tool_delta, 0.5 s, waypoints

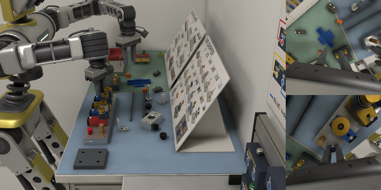R -193 630 1242, 0 100 0, -59 0 -80, 15. L -75 549 1400, 0 100 1, -70 0 -71, 37. Base. Camera 676, -1 46 89, 100 3 0

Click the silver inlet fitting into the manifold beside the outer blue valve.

R500500498500500500512 L500500500 B500500500
